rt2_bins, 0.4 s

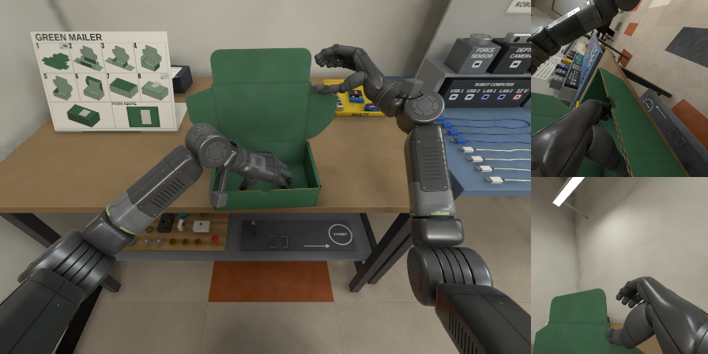R 705 -126 1035, 30 91 -28, 73 -4 68, 52, tips 14 14 125, 21 80 125, 4 80 126, -12 80 122, -28 83 109. L 572 3 794, 35 -1 -94, -4 100 -3, 96, tips 15 13 123, 21 -106 124, 4 -106 125, -12 -107 122, -27 -101 104. Base. Head 0 37. Camera 162 0 1262, 69 0 -73, 0 -100 0

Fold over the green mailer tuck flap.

0 126 156 126 111 80 145 117 128 128 128 128 128 128 128 128 128 128 128 128 128 128 128 128 128 128 128 128 128 17 129 127 128 128 128 128 128 128 128 128 128 128 128 128 128 128 128 128 128 128
